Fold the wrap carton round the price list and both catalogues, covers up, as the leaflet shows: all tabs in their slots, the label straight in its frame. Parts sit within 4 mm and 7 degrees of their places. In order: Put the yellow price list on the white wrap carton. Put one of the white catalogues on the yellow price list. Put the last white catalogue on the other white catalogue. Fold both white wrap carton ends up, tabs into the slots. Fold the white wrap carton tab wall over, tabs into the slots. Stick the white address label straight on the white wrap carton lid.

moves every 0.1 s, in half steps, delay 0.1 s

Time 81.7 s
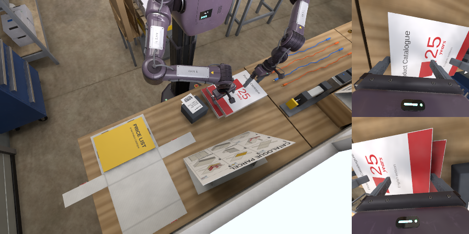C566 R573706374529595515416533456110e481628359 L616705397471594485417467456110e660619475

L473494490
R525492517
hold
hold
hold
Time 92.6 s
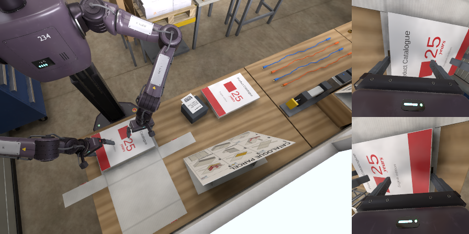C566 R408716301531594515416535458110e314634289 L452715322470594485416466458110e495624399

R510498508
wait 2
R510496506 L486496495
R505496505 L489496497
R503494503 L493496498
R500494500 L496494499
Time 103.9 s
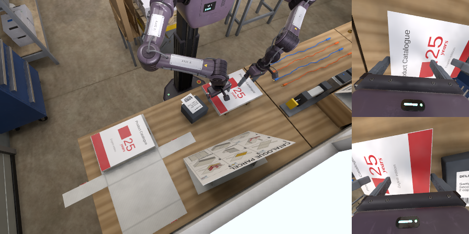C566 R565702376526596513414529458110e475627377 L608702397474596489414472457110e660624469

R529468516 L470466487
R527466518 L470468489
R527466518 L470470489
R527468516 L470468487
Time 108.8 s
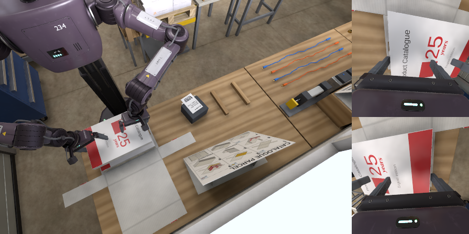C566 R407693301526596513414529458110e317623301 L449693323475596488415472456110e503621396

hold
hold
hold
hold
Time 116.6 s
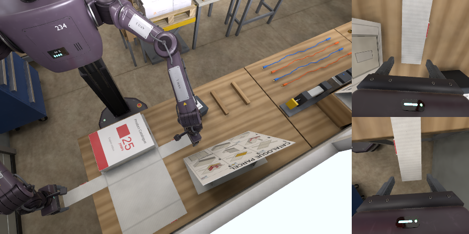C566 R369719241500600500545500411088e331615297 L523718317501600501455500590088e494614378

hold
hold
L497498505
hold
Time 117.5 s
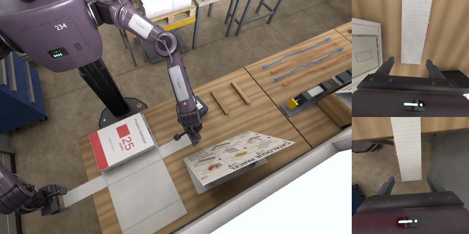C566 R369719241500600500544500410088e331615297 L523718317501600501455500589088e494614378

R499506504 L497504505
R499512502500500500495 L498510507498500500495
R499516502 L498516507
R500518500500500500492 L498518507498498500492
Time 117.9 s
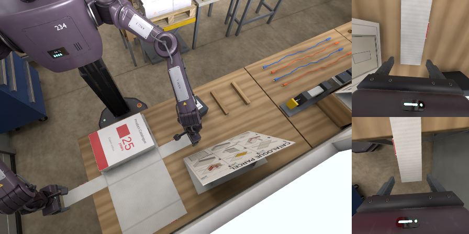C566 R369721241500600500544500410088e333616297 L523720318500600500455500589088e494615379

R500520500 L498518507
R499518502500498500500 L500516508
R499512502 L498512507
R497506503 L497504505
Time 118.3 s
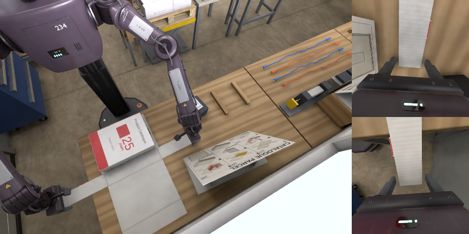C566 R370725240500600500545500411080e336619298 L523725318500600500455500589080e494618379

hold
R499498504500500500497 L499498502
L499498502500500500497
hold
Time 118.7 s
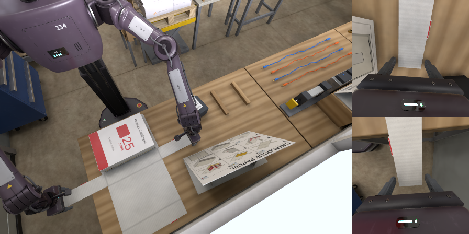C566 R370726240500600500545500411080e337620298 L523725318500600499455501589080e494618378

L497498505
hold
hold
hold
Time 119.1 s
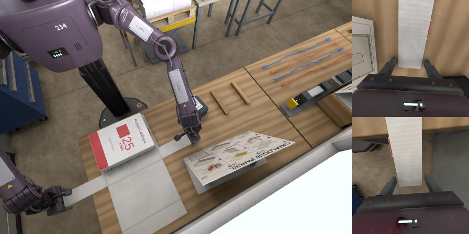C566 R370726240500600500545500411077e337620298 L523725318500600500455500589077e493619378

hold
hold
R497498505
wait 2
R497496505
hold
R497498505
hold
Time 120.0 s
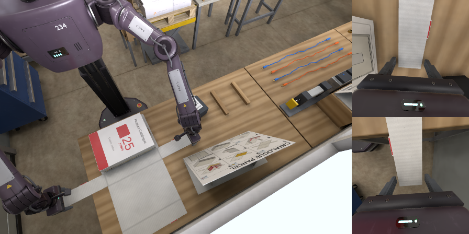C566 R370726240500600500545500411077e337620298 L523725318500600500455500589077e493619378

hold
R497500505 L497500505
R498502507
L499502502
R499500504 L499502502
R499500502
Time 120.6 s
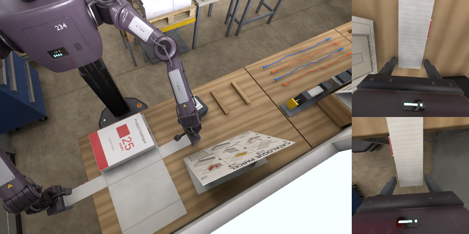C566 R369727241500600500545500411077e337620298 L523726318500600500455501589077e493619378

R499502502 L495500505
L497502505
R499496504 L497498503
R497496505 L497496505
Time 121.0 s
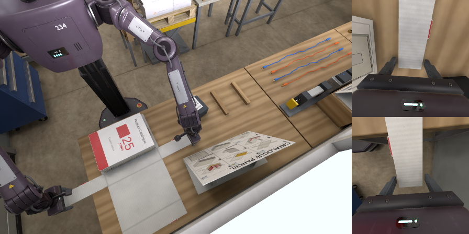C566 R370727240500600500545500411077e338621298 L523726318500600500455500589077e493619378

hold
hold
hold
hold
R499498504500500500496 L497498505500500500496
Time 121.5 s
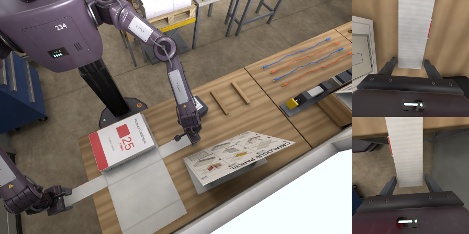C566 R370727240500600500545500411077e337621298 L523726318500600500455500589077e493619378

hold
R497498505 L497500505
hold
L497498503500500500496
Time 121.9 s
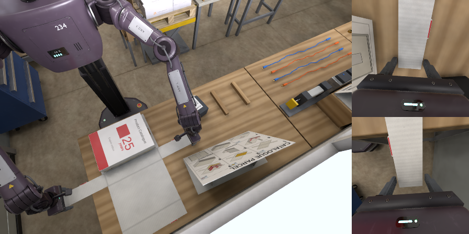C566 R370727240500600500545500411077e338621298 L523726318500600500455500589073e493619378

hold
L497498503500500500496
R497498505500500500496
L497498505500500500496
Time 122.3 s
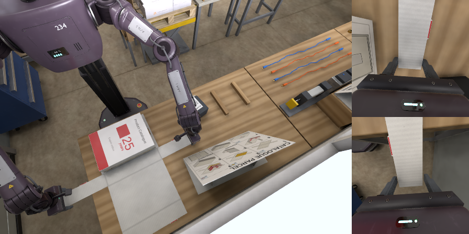C566 R370727240500600500545500411069e337621298 L523726318500600500455500589066e493619378

R499496504500500500496
R499496504
R499496504500500500496
hold
R499498504
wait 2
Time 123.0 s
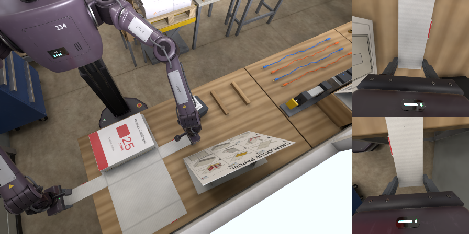C566 R369727240500600501545501411066e338621298 L523726318500600500455500589066e493619378

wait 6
R499492504 L499494504
R497488505 L499488502
R498482507 L499482502
R499478506 L497478503
R499474506 L497472503
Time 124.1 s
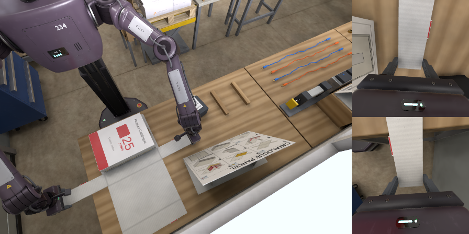C566 R370725240500600500545500411066e336619298 L523724318500600500455500589066e493618378

R501470506 L497468503
R502466508 L494466501
R504462507 L492462502
R506458509 L490458500
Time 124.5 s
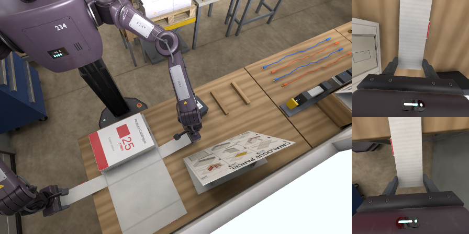C566 R370719241499600500545500411066e333616297 L522718318500600500455500589066e495614380

R509456510 L487456499
R511456510 L485456498
R513458511500500498500 L483456498
R513462511 L483460496
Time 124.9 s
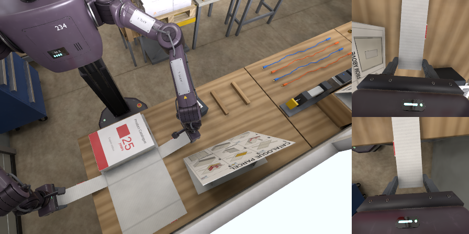C566 R372710242499600500545501411066e331611297 L520709317500600500455500589066e498609382

R513466511 L484466496
R508478508 L489480498
hold
hold
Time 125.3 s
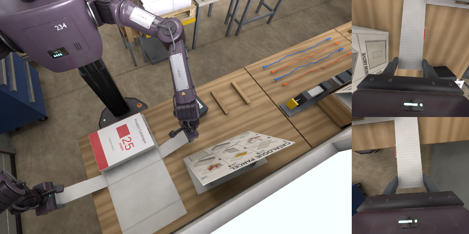C566 R375703243500600500545500411066e330607297 L517702316500600500455500589066e498606383

hold
hold
R503490505 L494490499
R508480508 L487480497
R515472511 L480470495
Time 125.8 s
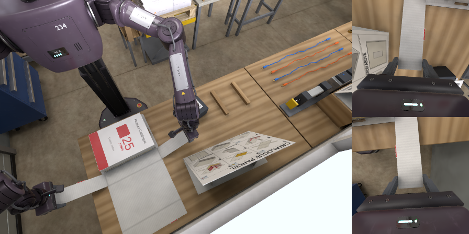C566 R376702244500600500545500411066e330607297 L517701315500600500455500589066e498605383

R520466514 L475466492
R527462516 L470462489
R529460518e523472501 L468462487
R533462519e529466501 L464464486
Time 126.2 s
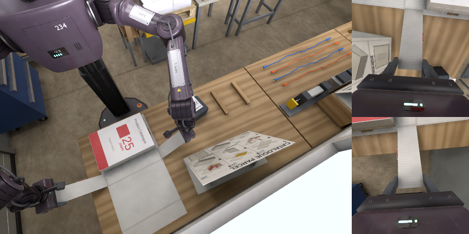C566 R381695246500600500545500411066e330604297 L511693313500600500454500589066e498602383

R536464520 L461466485e485474481
R536466522 L459468485e483468480
R537470524e532478503 L457470484e482480478
R539474523e536478504 L454476482e480484476
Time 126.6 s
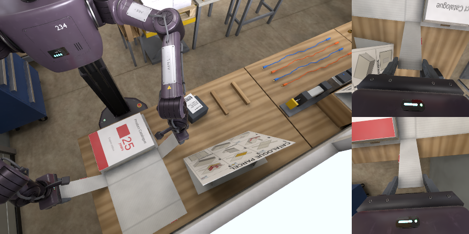C566 R389687250500600500545500411066e334597297 L504686309500600500455500589066e496596381

R541476523e538482505 L454478482e477482473
R541478525e538484505 L454482482e477488473
R543482524e538488505 L452486481e477496475
R543486524 L450488479e477498475
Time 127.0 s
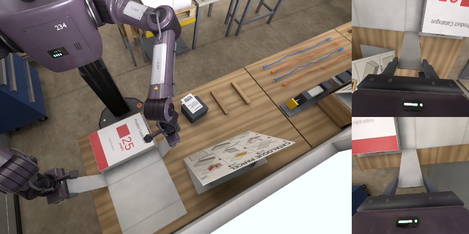C566 R398682255500600500545500411066e340592298 L494680304501600500455500589066e492591377

R543490524 L452492481e472492472
R545492526 L452496481e470492470
R547496525 L450498479e470498470
R545500526 L450502479e470504470
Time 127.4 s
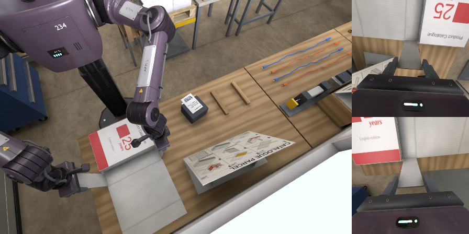C566 R408679260500600500545500411066e347590299 L484678299501600500455500589066e487589372

R545504524e548498513 L452506479e470508470
R543508524e551498514 L452510481
R544510526 L452514481
R541514523 L454516482
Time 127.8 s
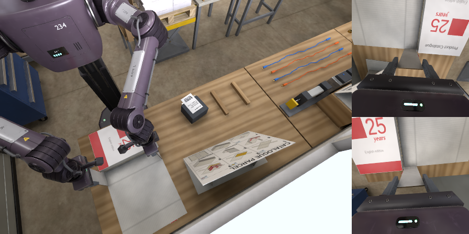C566 R419679265500600500545500410066e355589302 L474678293500600500455500589066e481589366

R536516520 L461518485
R529516518 L466518488
R522514513 L473518492
R510510508 L485514498
